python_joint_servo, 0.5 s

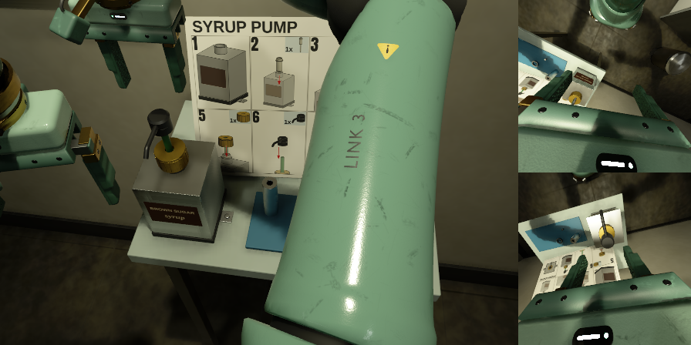R joints 116 27 -99 85 142 -111 108, 524 -129 330, 1 0 -100, 27 96 0, 65. L joints 125 7 -96 105 -92 97 -115, 347 -39 337, 0 0 -100, 0 100 0, 110. Torso joints 334. Camera 74 -244 696, 61 -2 -79, -10 -99 -6
right.servo_j([2.020, 0.463, -1.721, 1.475, 2.487, -1.941, 1.893])
right.gripper.move(0.065)
left.servo_j([2.190, 0.115, -1.683, 1.827, -1.613, 1.688, -2.010])
left.gripper.move(0.110)
torso.move(0.334)

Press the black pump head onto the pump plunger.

right.servo_j([2.110, 0.641, -1.738, 1.609, 2.572, -2.014, 1.890])
